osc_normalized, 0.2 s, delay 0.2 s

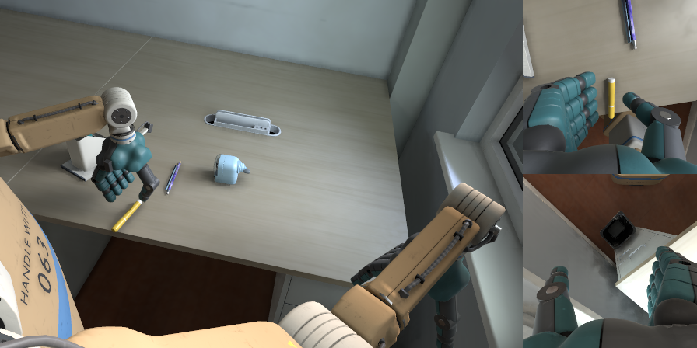R 661 -241 942, 0 0 -100, 0 100 0, 156, tips 0 -96 181, 43 93 184, 14 93 184, -14 93 184, -43 93 184. L 345 424 827, 0 0 -100, 57 -82 0, 49, tips 0 39 180, 43 -36 184, 14 -36 184, -14 -36 184, -43 -36 184. Camera 132 -358 1616, 48 56 -67, 82 -57 11

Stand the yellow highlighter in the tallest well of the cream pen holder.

[0.000, 0.000, 0.000, 0.000, 0.000, 0.000, -1.00, 0.000, 0.000, 0.000, 0.000, 0.000, 0.000, 0.000, 0.000, 0.000, 0.000, 0.000, 0.000, 0.000, 0.000, 0.000, 0.005, -0.004, -0.047, 0.000, 0.000, 0.000, 0.50, 0.000, 0.001, 0.000, 0.000, 0.001, 0.000, 0.000, 0.001, 0.000, 0.000, 0.001, 0.000, 0.000, 0.001, 0.000]
